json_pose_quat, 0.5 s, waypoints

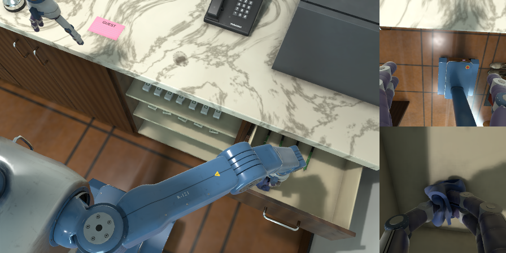R 484 -547 32, -8 13 -99, 7 -99 -14, 7, tips 0 -11 146, 12 13 146, -12 13 147. L 546 225 422, 0 0 -100, 0 -100 0, 126, tips 0 75 145, 12 -74 147, -12 -74 147. Camera 108 -401 1208, 36 15 -92, 40 -92 0
{"right": {"position": [0.484, -0.547, 0.032], "rotation": [0.067, -0.996, -0.040, 0.037], "gripper": 0.007, "thumb": [0.000, -0.011, 0.146], "index": [0.012, 0.013, 0.146], "middle": [-0.012, 0.013, 0.147]}, "left": {"position": [0.546, 0.225, 0.422], "rotation": [0.000, 1.000, 0.000, -0.001], "gripper": 0.126, "thumb": [0.000, 0.075, 0.145], "index": [0.012, -0.074, 0.147], "middle": [-0.012, -0.074, 0.147]}}

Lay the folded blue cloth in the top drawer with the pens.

{"right": {"position": [0.484, -0.543, 0.032], "rotation": [0.089, -0.995, -0.043, 0.035], "gripper": 0.000, "thumb": [0.000, -0.003, 0.142], "index": [0.012, 0.007, 0.144], "middle": [-0.012, 0.007, 0.144]}}
